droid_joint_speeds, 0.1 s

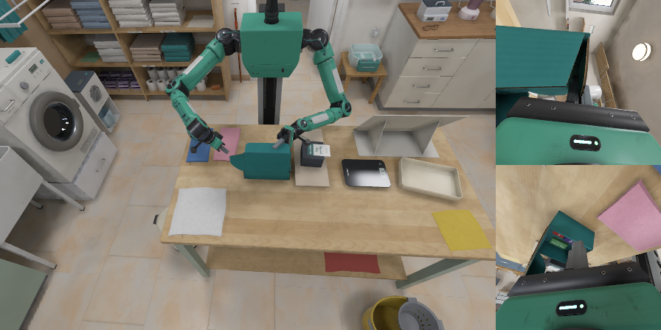R joints 70 39 -62 77 99 -89 79, 676 -208 1038, -10 49 -87, -72 -64 -28, 0. L joints 35 27 -46 103 -19 -15 143, 702 32 1102, 80 -58 17, -20 0 98, 2. Torso joints 707. Base. Camera 1433 0 1988, -58 -8 -81, -7 100 -5

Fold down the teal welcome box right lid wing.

[-0.06, -0.08, 0.14, -0.41, 0.28, 0.02, 0.20, 1.00, 0.00, 0.00, 0.00, 0.00, 0.00, 0.00, 0.00, 1.00, 0.000, 0.000, 0.000, 0.00]
